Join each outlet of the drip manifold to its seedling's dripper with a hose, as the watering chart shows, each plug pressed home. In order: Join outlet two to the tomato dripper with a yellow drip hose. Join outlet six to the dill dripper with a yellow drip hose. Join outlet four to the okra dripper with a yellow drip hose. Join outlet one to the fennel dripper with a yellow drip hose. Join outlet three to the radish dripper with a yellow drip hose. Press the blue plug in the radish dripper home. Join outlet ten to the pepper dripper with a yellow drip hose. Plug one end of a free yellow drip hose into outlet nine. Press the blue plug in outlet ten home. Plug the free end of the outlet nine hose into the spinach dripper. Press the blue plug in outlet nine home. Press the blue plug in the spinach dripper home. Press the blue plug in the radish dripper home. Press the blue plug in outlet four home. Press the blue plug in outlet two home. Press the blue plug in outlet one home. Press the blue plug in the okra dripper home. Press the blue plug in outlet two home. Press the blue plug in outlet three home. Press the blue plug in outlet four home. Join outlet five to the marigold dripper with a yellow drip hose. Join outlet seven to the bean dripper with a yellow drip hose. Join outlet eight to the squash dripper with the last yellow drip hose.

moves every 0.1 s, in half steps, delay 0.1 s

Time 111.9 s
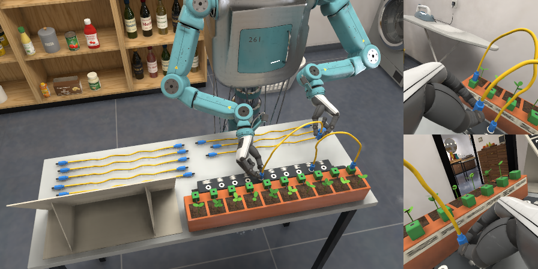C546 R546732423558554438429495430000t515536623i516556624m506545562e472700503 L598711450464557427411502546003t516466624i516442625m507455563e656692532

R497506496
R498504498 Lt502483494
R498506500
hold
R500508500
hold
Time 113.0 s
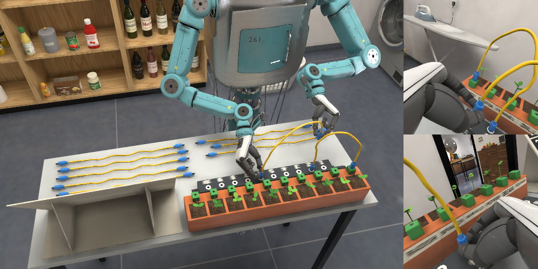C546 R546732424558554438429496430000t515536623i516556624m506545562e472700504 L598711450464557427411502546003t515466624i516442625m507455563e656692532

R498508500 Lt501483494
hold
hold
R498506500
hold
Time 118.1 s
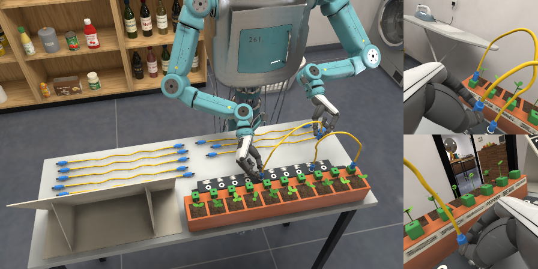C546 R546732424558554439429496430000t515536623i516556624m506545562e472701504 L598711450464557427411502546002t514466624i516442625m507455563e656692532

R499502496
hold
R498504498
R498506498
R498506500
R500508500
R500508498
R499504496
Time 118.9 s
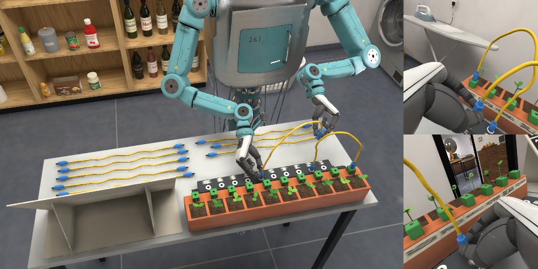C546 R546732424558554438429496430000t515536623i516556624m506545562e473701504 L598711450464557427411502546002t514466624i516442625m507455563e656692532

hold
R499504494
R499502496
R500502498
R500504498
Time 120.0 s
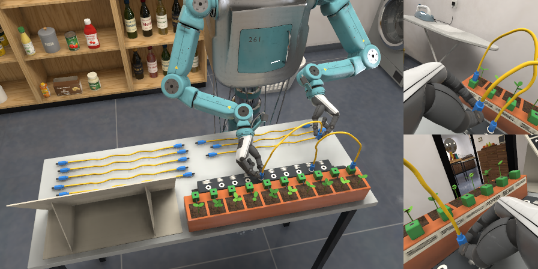C546 R546732424558554438429496430000t514537623i516556624m506545562e473701504 L598711450464557427411502546002t514466624i516442625m507455563e656692532

hold
hold
R499508496
R499510496
R499512496
hold
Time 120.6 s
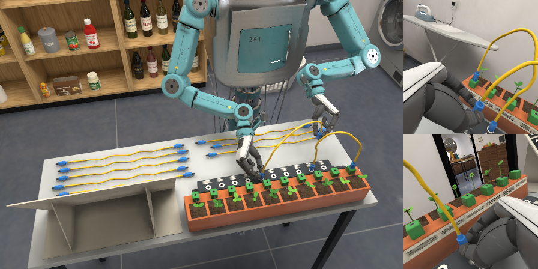C546 R546733424558553438429496430000t514537623i516556624m506545562e473701504 L598711450464557427411502546002t514466624i516442625m507455563e656692532

R499514496
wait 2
R499512496
hold
R499512496
R499512496
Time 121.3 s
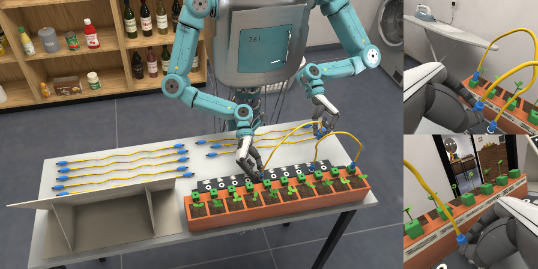C546 R546733424558553438429496430000t514537623i516556624m506545562e473701505 L598711450464557427411502546002t514466624i516442625m507455563e656692532

hold
hold
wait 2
R499506496
R499502496
R499498496 Lt501483494
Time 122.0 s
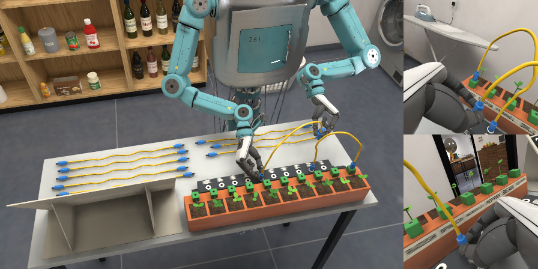C546 R546733424558554439429496430000t514537623i516556624m506545562e473701505 L598711450464557427411502546002t514466624i516442625m507455563e656692532

R499494496
R499492496
R499492496
hold
Rt506533483
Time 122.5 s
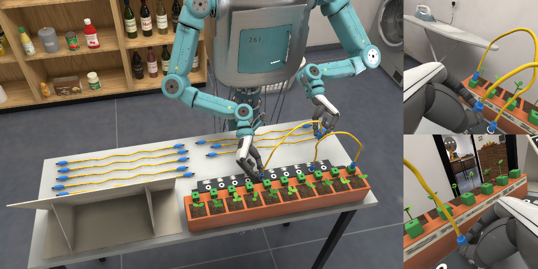C546 R546733424557555439429496430000t513537623i516556624m506545562e473701504 L598711450464557427411502546002t513466624i516442625m507455563e656692532

hold
hold
hold
R500500500500500500500
hold
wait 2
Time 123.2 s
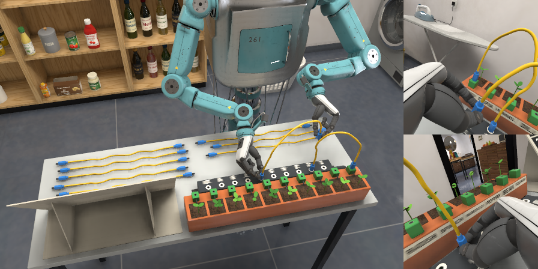C546 R546733424557555439429496430000t513537623i516556624m506545562e473701505 L598711450464557427411502546002t513466624i516442625m507455563e656692532

Rt505527488i505474487
Rt502511496i502490496
Rt500499500i500501500
Rt500499500
Rt500499500i500501500
Rt500499500i499502500
Rt500495500i499505500m500500501
Rt502493500i499508500m500499505
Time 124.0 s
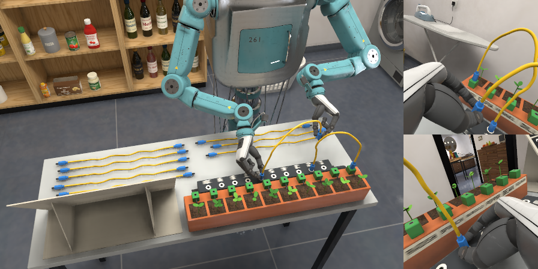C546 R546733424557555439429496430005t513532623i516560625m506545563e473701504 L598711450464557427411502546002t513466624i516442625m507455563e656692532

Rt502494501i499506501m500499504
Rt502497501m500499507
Rm500500505
hold
Rm500501503 Lt504483494
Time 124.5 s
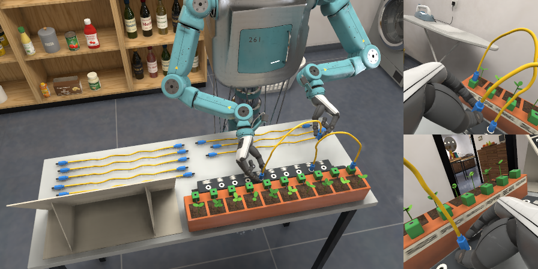C546 R546733424557555439429496430013t515527624i515566626m507543570e473701504 L598711450464557427411502546002t513466624i516442625m507455563e656692532

R493494505m500500502
R484488513498500500500m500500502
R475484519m500500502
R470480524
R462474527
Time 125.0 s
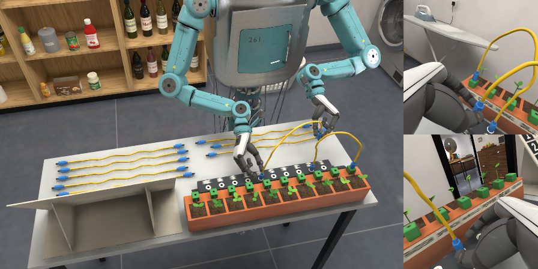C546 R541729428557554439429495430013t515527624i515566626m507544574e467700507 L598711450463557427411502546002t514466624i516442625m507455563e656692532

R453470529
R444474535e436474518
R436482538501498504500
R433488543505494513500
R437494546506490521500
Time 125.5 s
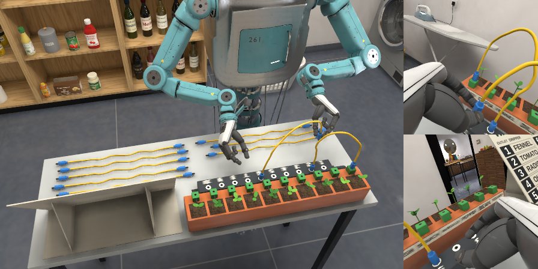C546 R525724438556558441431493428013t515527624i515566626m507544574e450693513 L598711450463557427411502546002t514466624i516442625m507455563e656692532

R449496542507488527500
R461498532510486531500
R470498524510486533500
R477498519510486533500e477468486 L498500500
R481498516510486531500 L487500496498496502500
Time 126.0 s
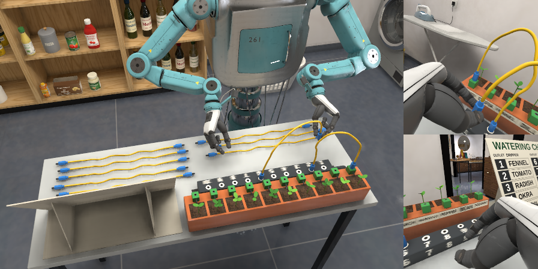C546 R515723447544576453444482419013t515527624i515566626m507544574e439683513 L598711450464557427411502546002t514466624i516442625m507455563e655692532

R484498513508486531500 L472500493497492505500
R488500512508486531500 L459498489497490505500
R490500510510486533500 L452498485495488505500
R491500508510486533500 L445500478493486507500e431520468
R493500505510484531500 L440500475493484507500e418522473
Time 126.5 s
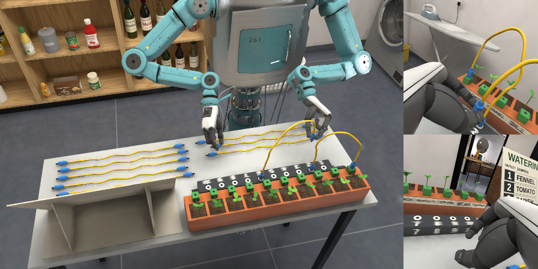C546 R511724451525590465461476411013t515527624i515566626m507544574e438679510 L587711446468552421407499537002t514466624i516442625m507455563e642697526

R493502505510484531500 L441498466495484507500e407524481
R493502507510486531500 L448498461497484505500
R495502507508486531500 L462498450496486503500t502481493i503518493
R497502505508486531500 L478498439498488502500
R498502502510486531500 L492500434500492502500
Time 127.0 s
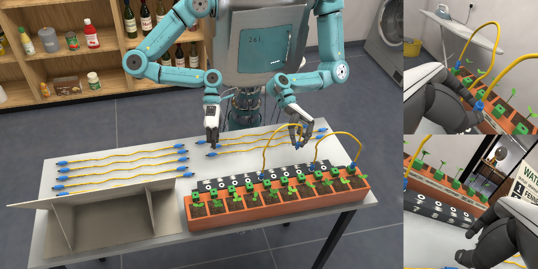C546 R508725453501597474481475405013t515527624i515566626m507544574e440679506 L576711434478549416403496523002t514466624i516442625m507455563e620699519

R501502504510486533500 L502498435500496500500t504478491i504522491e475476464
R501502504510486533500 L507502440500498500500t504474489i505525488e486476468
R502502502510486531500 L508506446t505471487i506528486e487480474
R502504502510486531500 L508510458t505468484i506532483e490486481
R500504502508486531500 L508512468t506464482i508536479e492488487
